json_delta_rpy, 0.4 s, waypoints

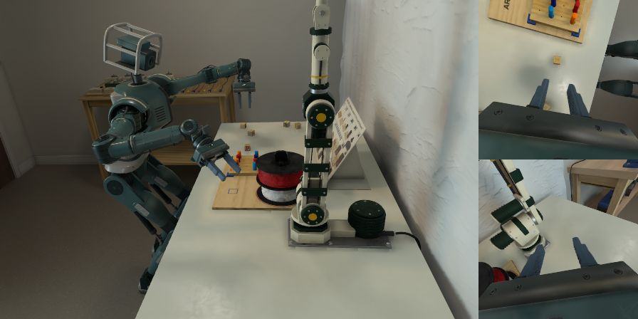R 522 -621 244, 67 -55 -50, -63 -78 1, 56. L 503 166 212, 1 -34 -94, -100 0 -1, 36. Base. Camera 684 -1636 786, -11 89 -44, 99 10 -6

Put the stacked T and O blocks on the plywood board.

{"right": {"position": {"x": 0.2, "y": 1.4, "z": 0.5}, "rotation": {"roll": -0.1, "pitch": 0.1, "yaw": 0.1}}, "left": {"position": {"x": 0.1, "y": 0.9, "z": -0.2}, "rotation": {"roll": 0.0, "pitch": -0.3, "yaw": -0.1}}, "base": {"forward": -1.2, "left": 23.1, "turn_left": 2.9}}
